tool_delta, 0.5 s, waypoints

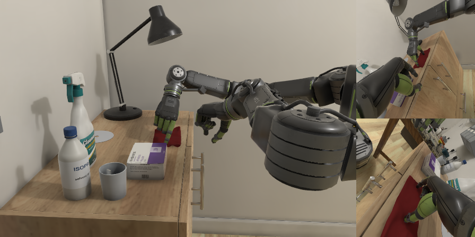R -38 391 978, -20 98 0, -6 -1 -100, 62, tips 15 -8 124, 15 95 126, 7 44 74, -9 40 66, -21 39 60. L 91 314 795, -20 94 28, 55 34 -76, 10, tips 15 -29 124, 15 -64 126, 7 -44 74, -10 -40 66, -22 -39 60. Camera 405, 0 32 95, 100 0 0

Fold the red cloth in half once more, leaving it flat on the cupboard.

R498506502501500503479t500519503i501485501m500500497r499500498l500500498 L500500500t500500501i500500500m500500500r500500500l500500501
